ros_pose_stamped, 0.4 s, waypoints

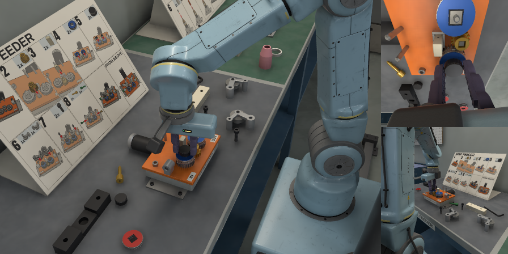R 363 210 83, 0 0 -100, -98 -21 0, 26. Camera 63 773 698, 33 -68 -66, -91 -41 -3
pose: {position: {x: 0.3625, y: 0.2102, z: 0.0825}, orientation: {x: -0.776, y: 0.630, z: -0.001, w: 0.002}}
gripper: {position: 0.0255}

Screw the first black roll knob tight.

pose: {position: {x: 0.3597, y: 0.2067, z: 0.0825}, orientation: {x: -0.639, y: 0.769, z: 0.001, w: -0.002}}
gripper: {position: 0.0158}
